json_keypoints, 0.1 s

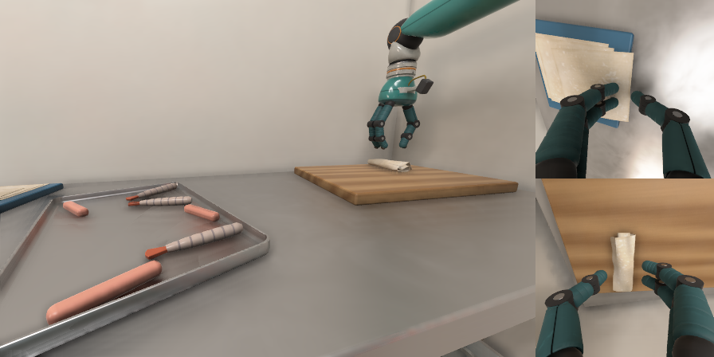R 595 -488 936, 0 0 -100, 10 100 0, 48, tips 0 -34 145, 12 32 147, -12 32 147. L 528 312 880, 24 2 -97, -97 -8 -24, 16, tips 0 17 146, 12 -16 147, -12 -16 146. Base. Head -18 12. Camera 183 -29 957, 93 -30 -21, -31 -95 0
{"right": {"points": [594.3, -488.4, 1056.5, 591.4, -522.0, 936.4, 598.1, -454.2, 936.6], "thumb": [0.0, -33.5, 145.3], "index": [11.5, 31.6, 146.6], "middle": [-11.5, 31.9, 146.7]}, "left": {"points": [499.4, 309.8, 996.4, 510.7, 310.3, 875.5, 545.9, 313.3, 884.4], "thumb": [0.0, 17.3, 145.7], "index": [11.5, -16.2, 146.6], "middle": [-11.5, -16.2, 146.4]}, "base": [0.0, 0.0, 0.000], "head": [-0.313, 0.209]}

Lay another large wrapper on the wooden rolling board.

{"right": {"points": [594.3, -488.4, 1056.3, 591.4, -522.1, 936.2, 598.2, -454.2, 936.4], "thumb": [0.0, -32.9, 144.9], "index": [11.5, 31.3, 146.2], "middle": [-11.5, 31.7, 146.6]}, "left": {"points": [498.1, 310.3, 994.5, 510.9, 311.3, 873.7, 546.7, 314.3, 883.2], "thumb": [0.0, 17.7, 145.8], "index": [11.5, -16.8, 146.8], "middle": [-11.5, -16.6, 146.5]}, "base": [0.1, -0.1, 0.000]}
